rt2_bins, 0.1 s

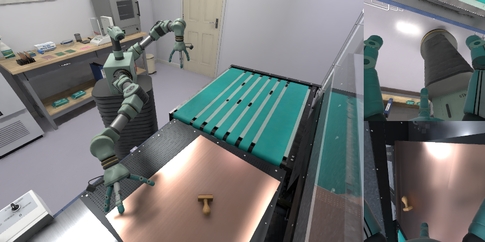R 136 -962 93, 35 -69 -63, -5 65 -75, 142, tips 0 -109 127, 95 55 129, -96 56 128. L 453 -14 235, 0 0 -100, 0 -100 0, 142, tips 0 82 147, 71 -41 147, -71 -41 147. Camera 291 -1271 717, 10 76 -64, 99 -14 -1

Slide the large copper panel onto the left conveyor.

0 126 122 124 128 128 128 0 128 128 128 128 128 128 128 128 128 128 128 128 128 128 128 0 128 128 128 128 128 128 128 128 128
